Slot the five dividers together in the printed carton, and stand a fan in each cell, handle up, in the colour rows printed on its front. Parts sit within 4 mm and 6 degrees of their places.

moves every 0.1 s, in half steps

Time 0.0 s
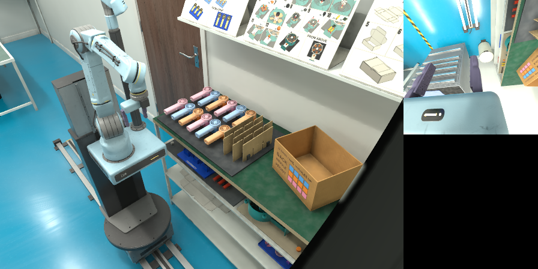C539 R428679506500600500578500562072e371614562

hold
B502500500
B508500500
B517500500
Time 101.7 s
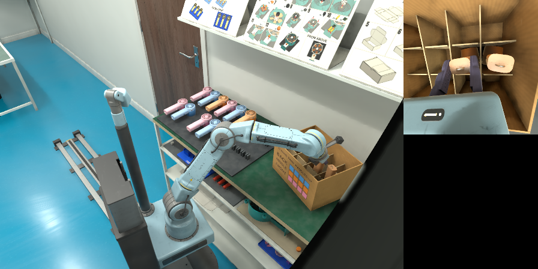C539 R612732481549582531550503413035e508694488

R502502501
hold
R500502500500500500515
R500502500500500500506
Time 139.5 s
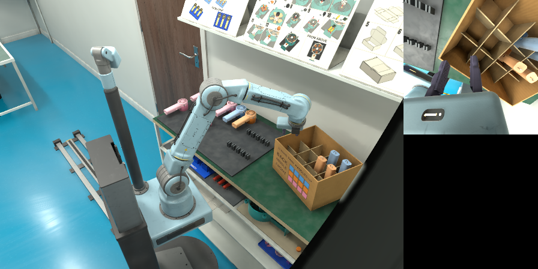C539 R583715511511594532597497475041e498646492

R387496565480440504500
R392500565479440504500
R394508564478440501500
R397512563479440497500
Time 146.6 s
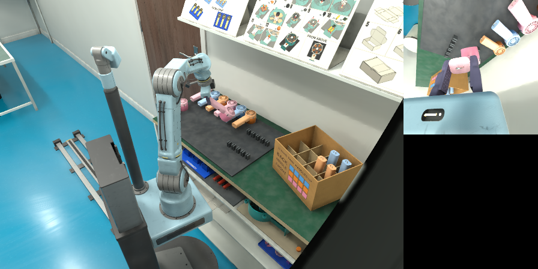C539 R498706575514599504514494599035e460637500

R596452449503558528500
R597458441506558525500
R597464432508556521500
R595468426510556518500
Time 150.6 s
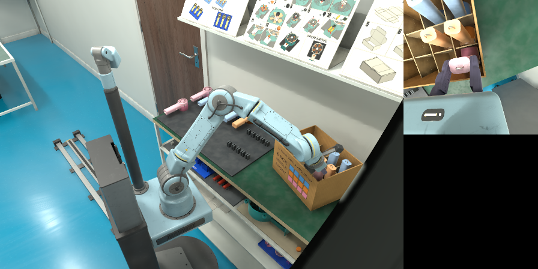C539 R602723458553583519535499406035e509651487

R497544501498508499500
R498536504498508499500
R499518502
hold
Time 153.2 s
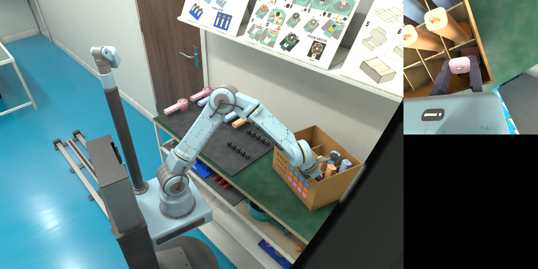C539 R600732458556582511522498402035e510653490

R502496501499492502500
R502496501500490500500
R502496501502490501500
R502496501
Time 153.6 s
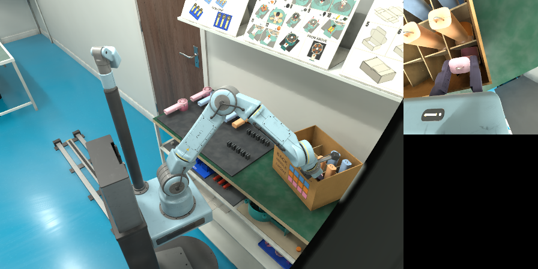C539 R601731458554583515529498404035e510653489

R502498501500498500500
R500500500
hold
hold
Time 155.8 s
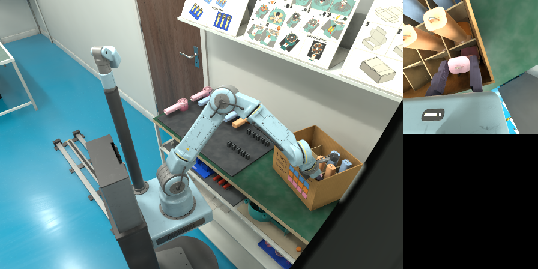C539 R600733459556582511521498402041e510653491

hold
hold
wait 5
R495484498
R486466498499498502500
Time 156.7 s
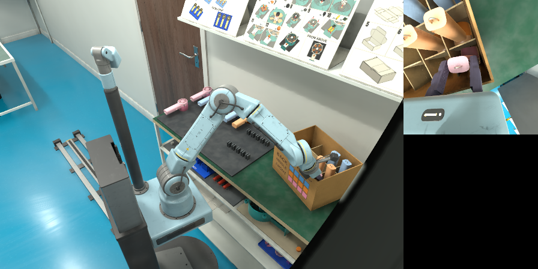C539 R600732458556582511521498402041e509652490

R477446507499494502500
R469438521499488502500
R444454551498472504500
R420482580496454505500
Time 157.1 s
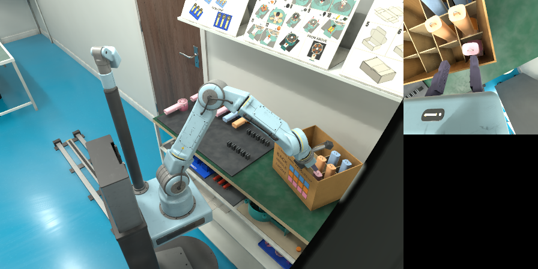C539 R592720464553583516533498406041e498645490

R406496596496446505500
R404498597496446505500
R406500596495446506500
R406500596495446506500
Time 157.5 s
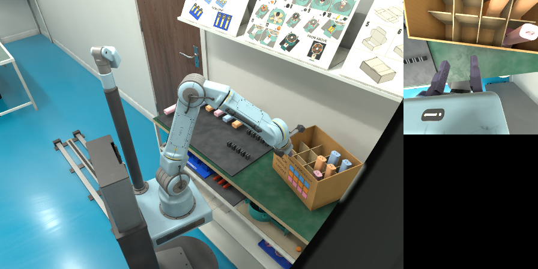C539 R571719485540586532568496427041e480638485

R403502592495446506500
R402504592493446506500
R404504591491446505500
R405504593489446504500
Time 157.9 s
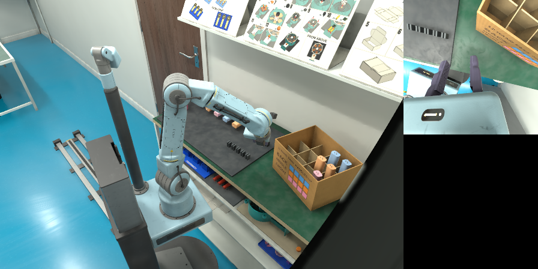C539 R553719503524589540589496455041e468634480

R406506591489446504500
R407508590489446504500
R407508590488446503500
R406508591487446501500
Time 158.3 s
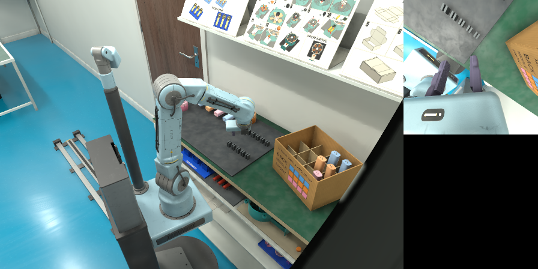C539 R529721525504593537600496500041e462633478

R409512589485446500500
R409516589486446498500
R409516589486448496500
R408512588485448493500
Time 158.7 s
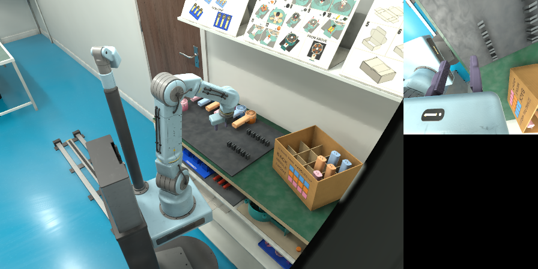C539 R509724544493596525591496541041e461634484

R410512587486448492500
R410516587487448490500
R409520589486448487500
R411522589487448485500e485516572
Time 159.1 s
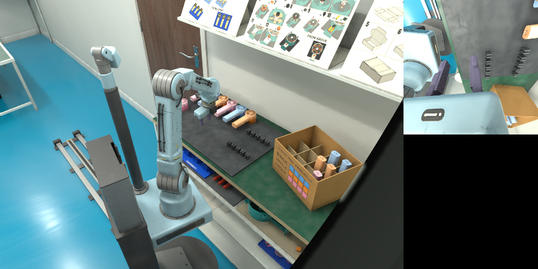C539 R489727564494599511568496574041e460636495

R412522588490448482500
R408522586493448481500
R412524583493450481500
R414526584494450480500
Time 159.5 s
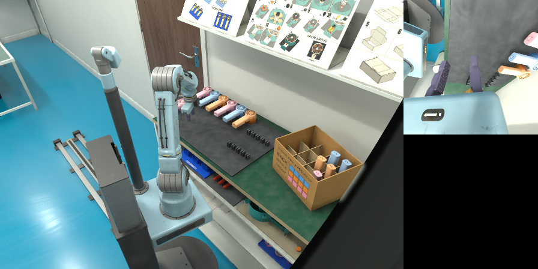C539 R469732583505600504533495594041e455640511

R412526588497448477500
R414526588499448478500
R418526588501448478500
R423528588504450477500
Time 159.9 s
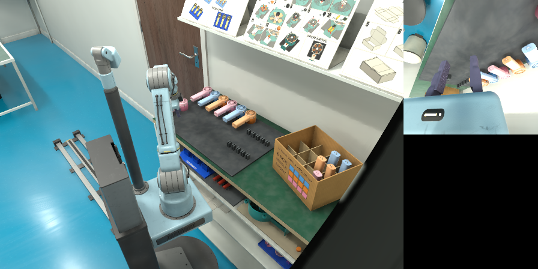C539 R451738602520598507493494600041e446649528

R418530590504450476500
R414532593504450476500
R418530588504452476500
R425528583506454476500
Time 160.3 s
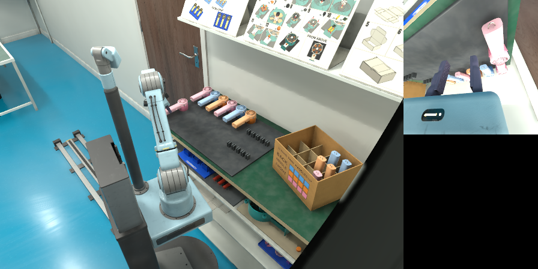C539 R432745622533593519455497589041e433661541

R442520566506464483500
R459514547505474489500
R480508526503486493500
hold
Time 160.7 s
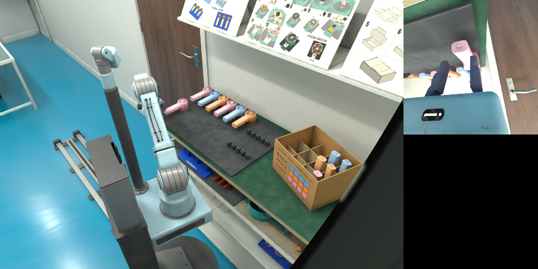C539 R422749633537588529438500578041e425670547

hold
hold
hold
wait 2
R501498498
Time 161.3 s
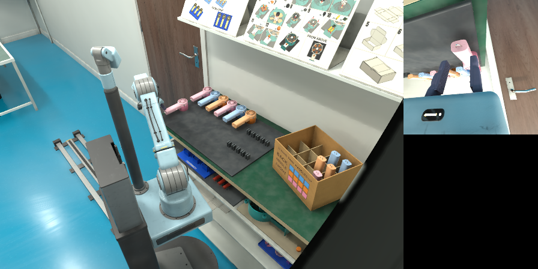C539 R422749633537588529438500578041e425670547

hold
R500500500
hold
hold
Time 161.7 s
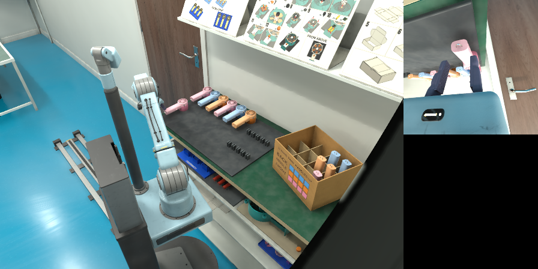C539 R422748633537588529438500578041e425669547

R503512503509498489511
R508524506520498476500
R507532508525500469500
R507530508526502468500
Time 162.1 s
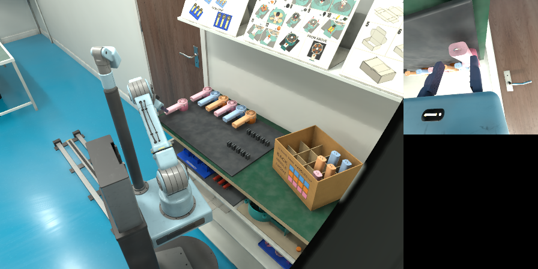C539 R424753634549578540437500578052e417672546

R508530506524500471500
R509524504519500478500
R515520505511500485500
R515516507
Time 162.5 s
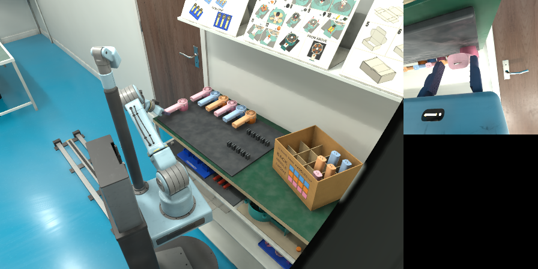C539 R426758635561562549437500578052e406678545

R512510503
hold
hold
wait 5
R497500501
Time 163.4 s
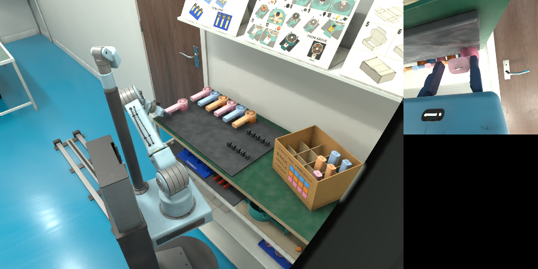C539 R427760636561562549437500578052e406679546

hold
hold
hold
R501500498500500500460
R501500498500500500460
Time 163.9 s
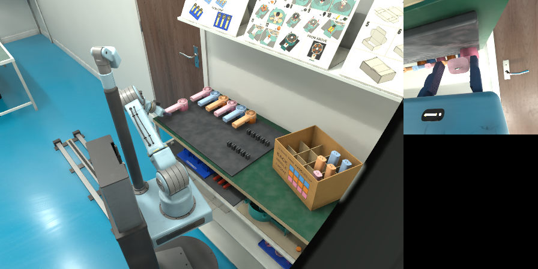C539 R427760636561562549437500578050e406679546

R500500500500500500460
R499500502500500500460
hold
hold
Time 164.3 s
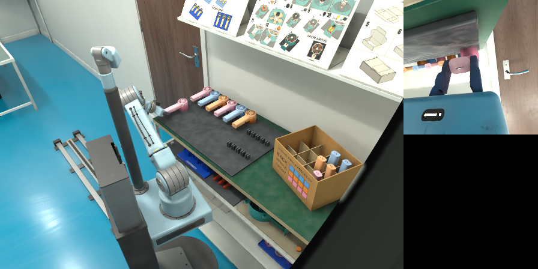C539 R427760636561562549437500578035e406679546

hold
hold
R500464500494500508500
R502426501488500517500
R509396500484502521500
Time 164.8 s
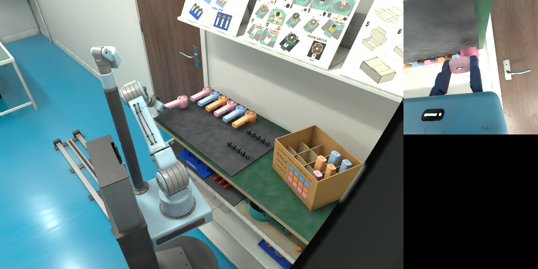C539 R427749636556570545437499578035e412674545

R514388493482506525500
R530394467483518532500
R547410440485534537500
R556432424489544539500
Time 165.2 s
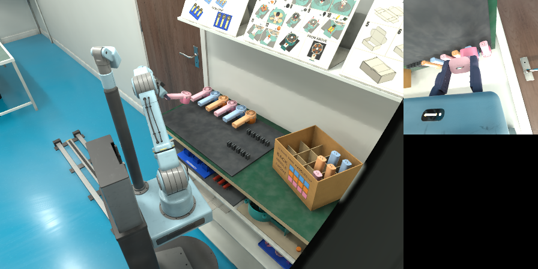C539 R435728627542586528454495588035e428660538

R560450415492550538500
R565458411492554536500
R565458409492556536500
R569456410495556535500
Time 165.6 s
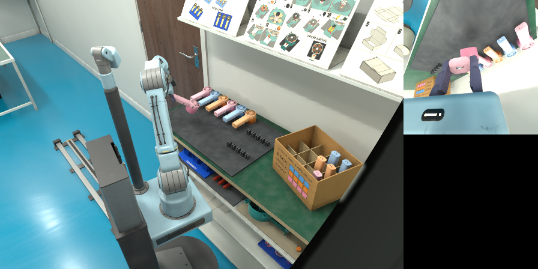C539 R449718607524597510494491599035e441648526

R571454416498556534500
R572456418499558532500
R574456419502560529500
R576456425506560527500
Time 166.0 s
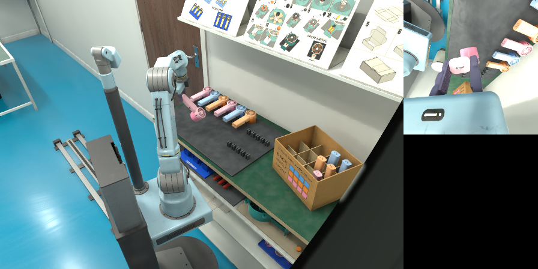C539 R464708590503600505539494592035e451640511

R580456429507560523500
R587460434511560520500
R592462436512562517500
R600462433514562513500
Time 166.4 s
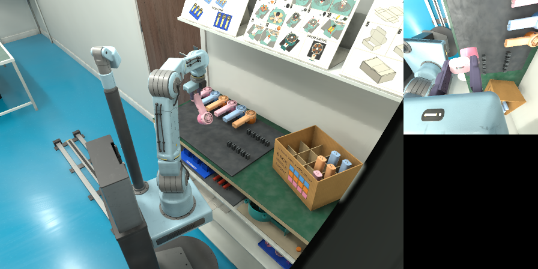C539 R484699575493599515577496563035e456635495

R605464433515560511500
R605468433516558509500
R607470432515558507500
R606472430514556502500
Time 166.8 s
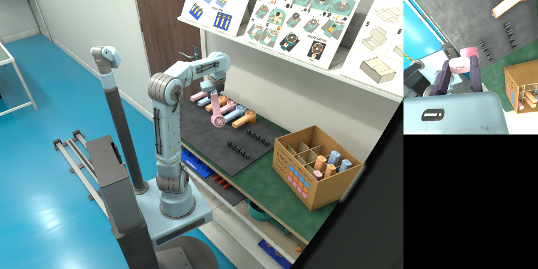C539 R508692560497595530597496523035e458634483

R607474428515554500500
R604478426515550500500
R604480420513550499500
R601486416512550499500
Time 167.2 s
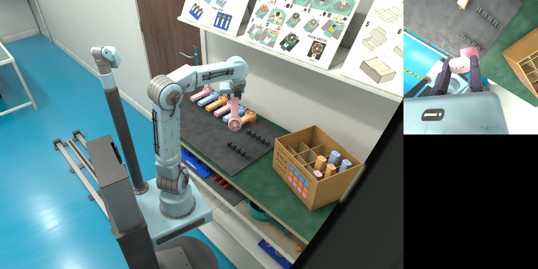C539 R531687543510591539599496483035e459633477

R600490414512548497500
R598492410511544494500
R597492408510544493500
R594492404509542495500
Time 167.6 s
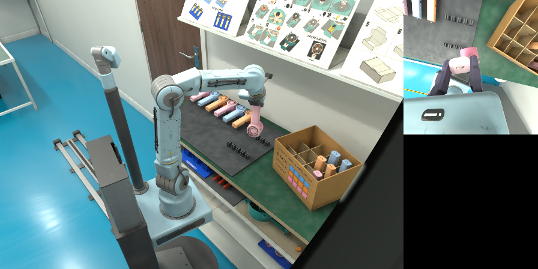C539 R550686525525588541589496454035e461633477

R591492401509542495500
R587492399508542493500
R589492395506540492500e537506530
R588494397506538492500e549510537
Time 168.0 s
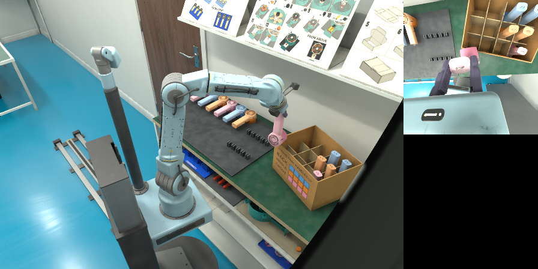C539 R572684500543583535567496426035e467634481

R585496400508538493500
R580500400508538493500
R573504406505536494500
R560502426502528495500
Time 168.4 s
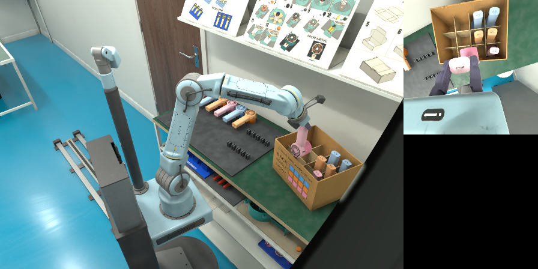C539 R589684478555580525544498410035e481638488

R544498447502520495500
R523498473
hold
R499500502500500500500
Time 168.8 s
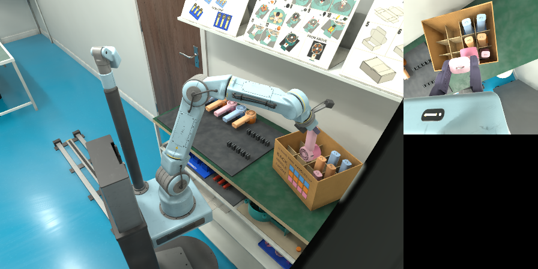C539 R593684473558578522538498408035e486640488

hold
R500506500
R501528503
R500554504501500503500
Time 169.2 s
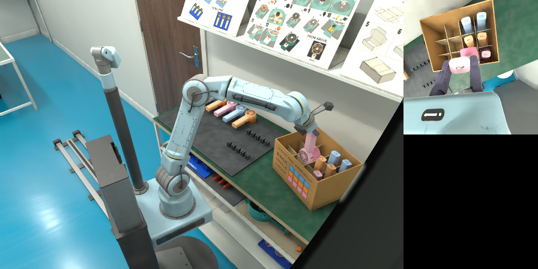C539 R593688474558579522538498408035e487640489

R500566504
R499566502
R499564502499500502500
R501564503
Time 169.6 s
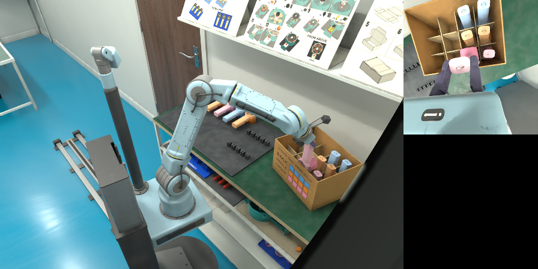C539 R593703474557579522538499407035e490642490

R503566503498500504500
R505566502498500505500
R505566502499498506500
R504566502
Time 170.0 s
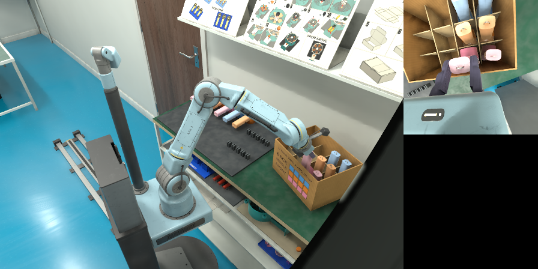C539 R594718475553582522539499408035e496645492

R503558499499496502500
R502552501499496502500
R502548501501496503500
R501544498502496501500
